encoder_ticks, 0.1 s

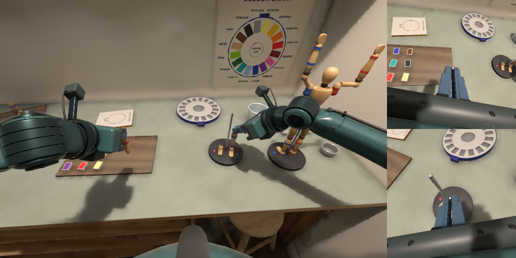R joints 59 52 -64 108 65 -52 10, 543 -147 124, 52 47 -71, 67 -74 0, 4. L joints 62 62 -61 144 39 -81 66, 435 187 202, 76 -13 -64, -17 -99 0, 4. Torso joints 368. Base. Head 0 41. Camera 114 0 503, 75 0 -66, 0 -100 0
2720,2645,1320,3276,2793,1460,2163,4,2749,2758,1349,3682,2489,1121,2801,4,368,0,0,2048,2047,2517

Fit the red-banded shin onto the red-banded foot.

2715,2647,1319,3280,2788,1463,2166,0,2749,2758,1349,3682,2489,1121,2801,0,368,0,0,2048,2047,2517
